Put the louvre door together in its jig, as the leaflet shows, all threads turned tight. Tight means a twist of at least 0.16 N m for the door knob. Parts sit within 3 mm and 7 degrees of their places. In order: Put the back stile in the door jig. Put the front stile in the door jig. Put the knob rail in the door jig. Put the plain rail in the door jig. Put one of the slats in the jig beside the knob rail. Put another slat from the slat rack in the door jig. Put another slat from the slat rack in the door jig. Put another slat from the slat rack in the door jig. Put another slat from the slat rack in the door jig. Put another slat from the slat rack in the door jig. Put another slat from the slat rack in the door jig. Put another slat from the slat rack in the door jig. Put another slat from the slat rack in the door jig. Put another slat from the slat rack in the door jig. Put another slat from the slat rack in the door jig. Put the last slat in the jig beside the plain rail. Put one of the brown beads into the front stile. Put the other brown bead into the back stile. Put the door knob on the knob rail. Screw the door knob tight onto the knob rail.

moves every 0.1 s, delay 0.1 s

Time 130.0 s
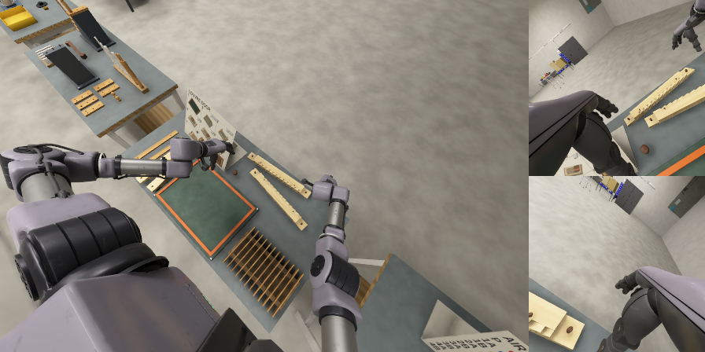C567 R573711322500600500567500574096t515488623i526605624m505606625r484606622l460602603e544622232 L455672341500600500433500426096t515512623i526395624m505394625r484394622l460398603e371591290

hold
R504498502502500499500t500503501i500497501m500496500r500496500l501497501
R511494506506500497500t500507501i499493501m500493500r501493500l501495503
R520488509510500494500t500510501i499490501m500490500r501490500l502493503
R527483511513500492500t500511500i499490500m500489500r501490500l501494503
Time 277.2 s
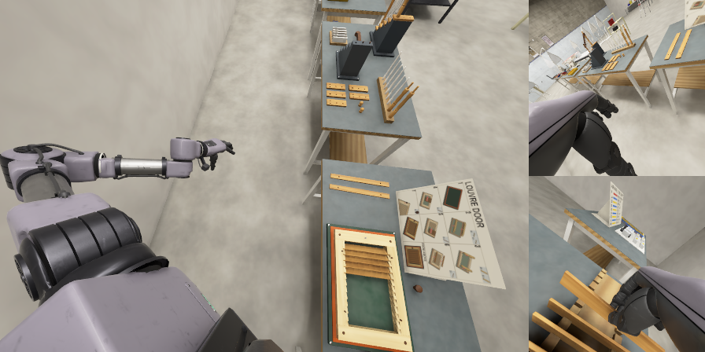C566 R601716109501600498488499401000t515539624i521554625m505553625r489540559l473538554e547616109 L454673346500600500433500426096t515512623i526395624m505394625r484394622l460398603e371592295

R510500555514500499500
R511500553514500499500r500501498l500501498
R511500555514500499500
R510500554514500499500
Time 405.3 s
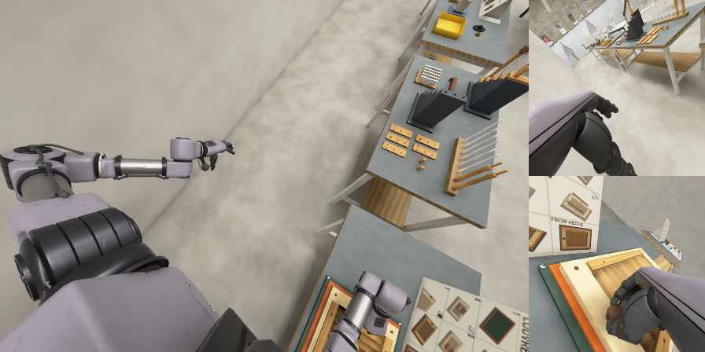C566 R604724192501600502478502403022t514528624i522565625m505566625r488543556l472540551e542651178 L450674346500600500433500426096t515512623i526395624m505394625r484394622l460398603e366593294

R499502501500519502500t501502500i500499500m500499500
R499501501500506501500t500499500i500501500m500501500
R499500500501499500500
R499499500501492500500t500499500i500501500
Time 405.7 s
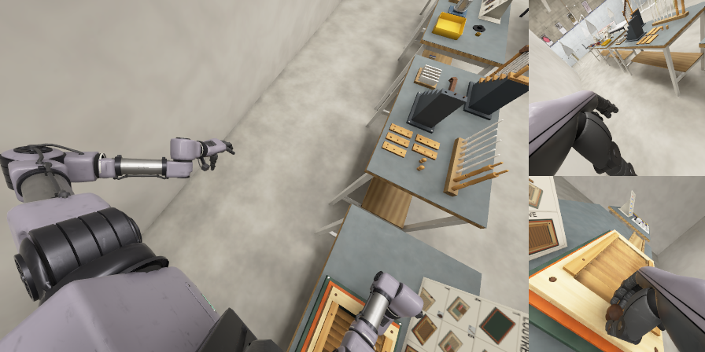C566 R604724192500600501447501415025t514527624i522566626m505567625r488543556l472540551e549648180 L450674346500600500433500426096t515512623i526395624m505394625r484394622l460398603e366593294

R499499500500479500500m500501500
R499499501500466499500t500497500i500504500m500504500
R499500500500456499500t501495500i501506500m500506500r500498504l500498503
R499500500500451499500m500504500r500499505l500499504
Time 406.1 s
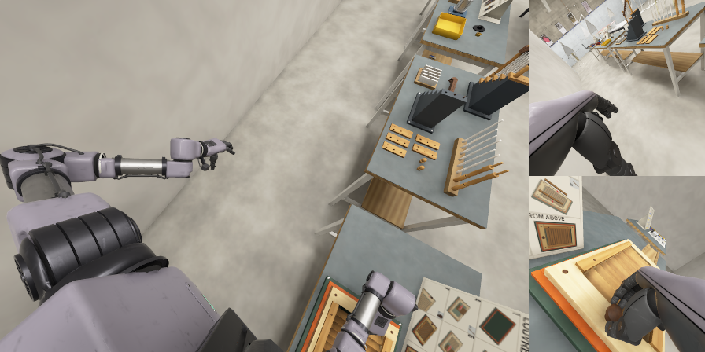C567 R605723191500600502474502403028t514525624i522568626m505569625r488543556l472540551e543650177 L452674346500600500433500426096t515512623i526395624m505394625r484394622l460398603e368592294

R499500500500448498500t501498500m500501500r500499505l500499504
R499501499500448498500r500499505l500499505
R499500499500448498500i500499500r500499504
R499500500500448498500r500499504l500499504
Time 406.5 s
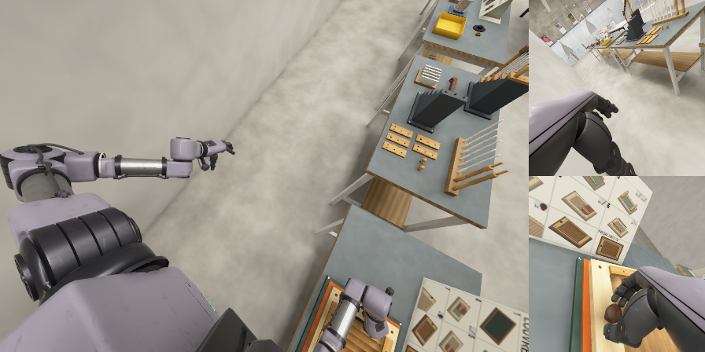C566 R604724192499600502547502412037t515521624i523573626m505573625r488542562l473539556e528653168 L450674346500600500433500426096t515512623i526395624m505394625r484394622l460398603e366592294

R499500500501448498500
R500500499501448499500
R500499498501448499500
R500499499501448499500
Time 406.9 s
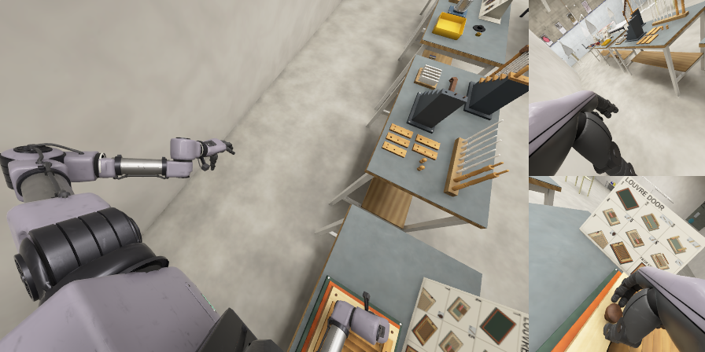C566 R603724192499600501595501470036t515521624i523572626m505572625r489541566l473538559e519650151 L450674346500600500433500426096t515512623i526395624m505394625r484394622l460398603e366592294

R500499499501449499500
R500499499502451499500
R500499499502454499500
R501499499501458499500
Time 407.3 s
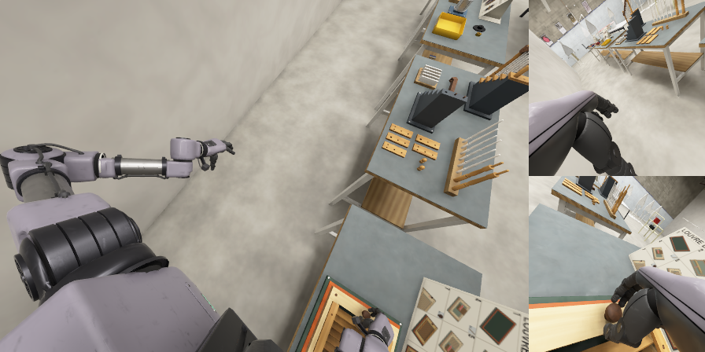C566 R603724191499600500590500544036t515521624i523572626m505572625r489541566l473538559e523643134 L450674346500600500433500426096t515512623i526395624m505394625r484394622l460398603e366592294

R501500499501460500500
R501500499501460501500
R501499500501459500500
R501499500501456500500
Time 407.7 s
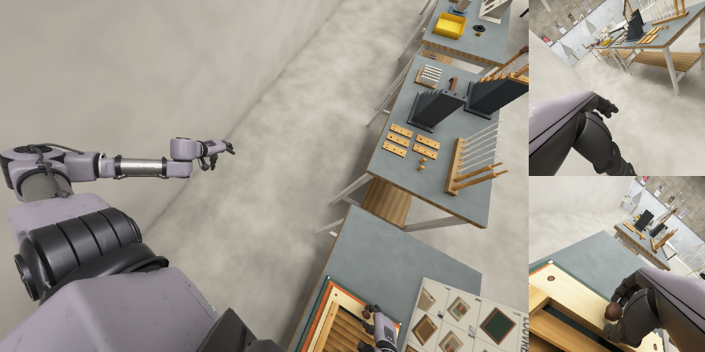C566 R603724191500600501548499588036t515521624i523572626m505572625r489541566l473538559e536636127 L450674346500600500433500426096t515512623i526395624m505394625r484394622l460398603e366592294

R500498500500454501500
R501497501500452501500
R501498501501450501500
R501499501501449501500
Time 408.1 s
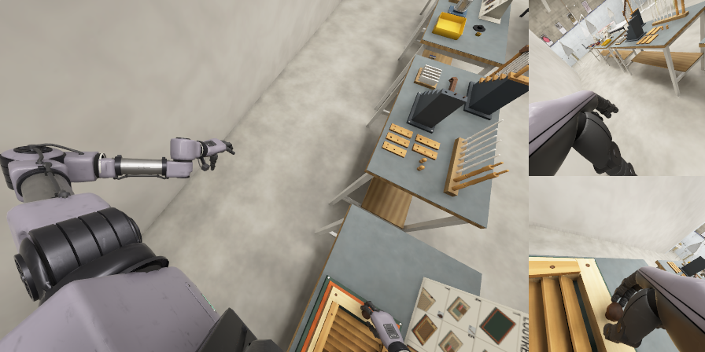C566 R603724191501600501481500598036t515521624i523572626m505572625r489541566l473538559e552634131 L450674346500600500433500426096t515512623i526395624m505394625r484394622l460398603e366593294

R501499501500448500500
R501499501499447500500
R501499500499449500500t500501500i500497500m500499500
R500499501499454501500t500505500i499493500m500495500
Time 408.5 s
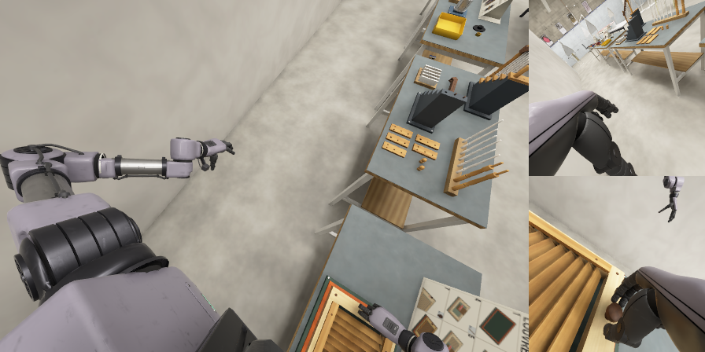C566 R604724191501600503418500557036t515521624i523572626m505572625r489541566l473538559e560639150 L450674346500600500433500426096t515512623i526395624m505394625r484394622l460398603e366593294

R500499501498463501500t500508500m500492500
R500499501498477500500t500511500i499493499m500490500
Rt500504500i500498499m500495500
Rt501506498i499494498m500498498
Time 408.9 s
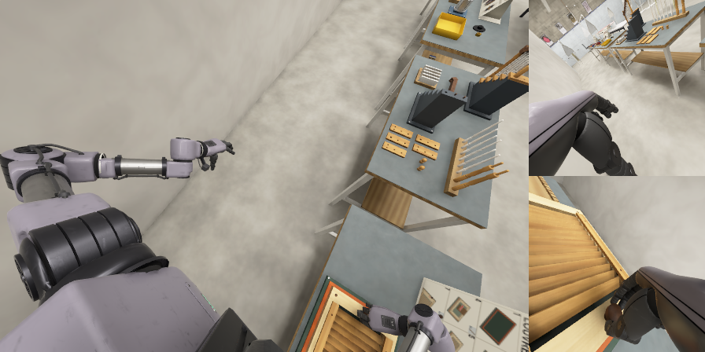C567 R605723190500600502400500507025t515527625i522567626m505566626r489541566l473538559e563641165 L452674346500600500433500426096t515512623i526395624m505394625r484394622l460398603e368592294

Rt501513496i499491498m500494497r500500497l500500497
Rt501516495i499489497m500493496
Rm500492497r500500497
R500499500500501500500r500500497l500500498
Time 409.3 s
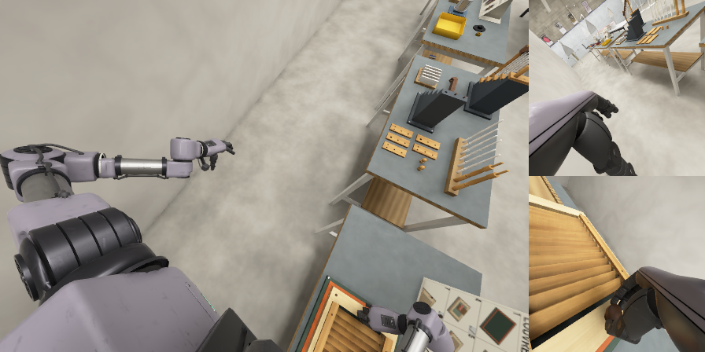C566 R604724191500600502400500506023t515528624i522566626m505566625r489541564l473538557e562642166 L450674346500600500433500426096t515512623i526395624m505394625r484394622l460398603e366593294

R500499500500513500500l500500498
R500500499500528501500r500500497l500500498
R500500499500541501500t502517495i499490497m500492497r500501497l500500498
R500500500501548500500t503519494i499489497m500491497l500501498
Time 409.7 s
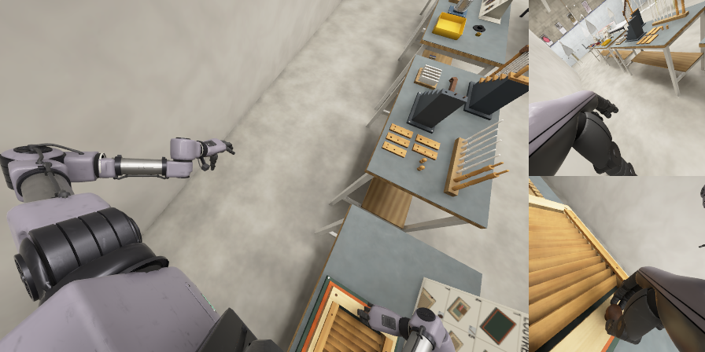C566 R604724191500600501403499526023t514528624i522565625m505566625r489541561l473538555e562641161 L450674346500600500433500426096t515512623i526395624m505394625r484394622l460398603e366592294

R500500500501551500500t503521493i499487497m500490496r500501497l500501498
R500500500501553501500t503522493m500489496l500501498
R500501500501553501500i499486496r500501498
R500501500501551500500l500501499
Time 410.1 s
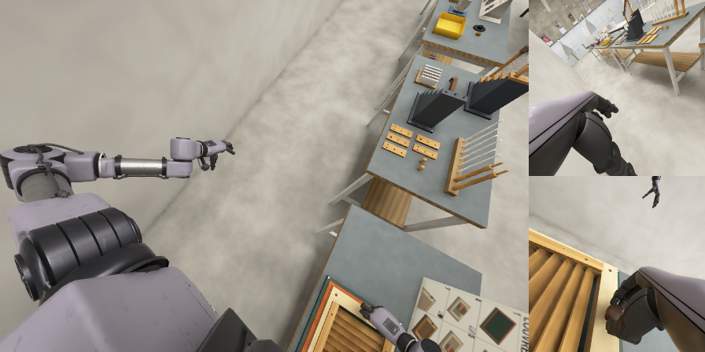C566 R603724191500600501447499585022t514528624i522565626m505566625r488542557l473539552e557636140 L450674346500600500433500426096t515512623i526395624m505394625r484394622l460398603e366592294

R500501500501550500500
R500501500500548500500
R501501500500546500500
R501501500501543499500
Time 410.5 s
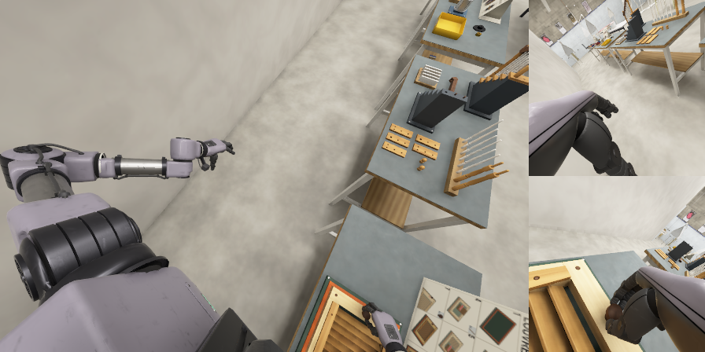C566 R603724191499600501518500598022t514528624i522565626m505565625r488543556l472540551e545634127 L450674346500600500433500426096t515512623i526395624m505394625r484394622l460398603e366592294

R501501500500541499500
R500500500500541500500
R500500500500541500500
R500501500499544499500
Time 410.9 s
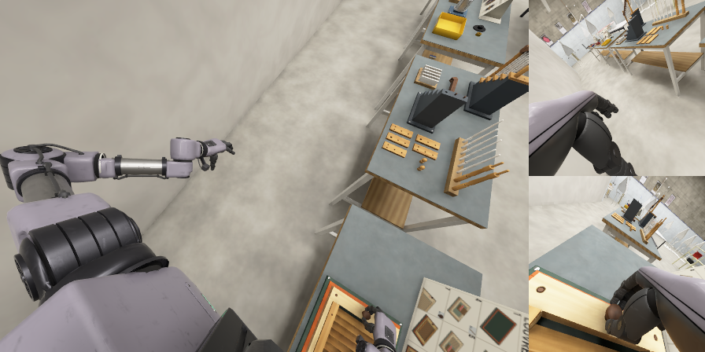C566 R603724192498600502572500569022t515528624i522565626m505565625r488543556l472540551e529640130 L450674346500600500433500426096t515512623i526395624m505394625r484394622l460398603e366593294

R501501501499547500500
R501501500499550500500
R501501500499551500500
R501501500499552500500
